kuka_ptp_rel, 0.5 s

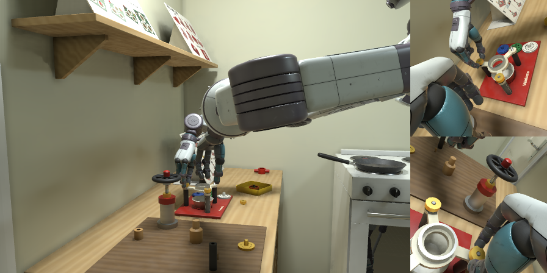R joints 86 27 -74 55 106 -68 -71, 851 -124 111, 1 1 -100, 3 100 1, 9, tips 22 38 152, 23 78 155, 9 56 79. L joints 95 45 -91 112 57 -54 38, 677 48 190, 0 0 -100, -80 60 0, 49, tips 21 -23 153, 30 -93 155, 6 -93 154. Torso joints 521. Base. Camera 282 1089 457, 37 -92 -12, -93 -37 -1

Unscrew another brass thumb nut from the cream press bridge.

R: PTP_REL {A1 4.02, A2 -13.25, A3 -0.30, A4 -24.55, A5 -0.36, A6 -21.77, A7 -34.76}
R: GRIP(0.0)
L: PTP_REL {A1 0.06, A2 -0.14, A3 0.01, A4 -0.02, A5 -0.05, A6 -0.14, A7 0.09}
L: GRIP(49.4)
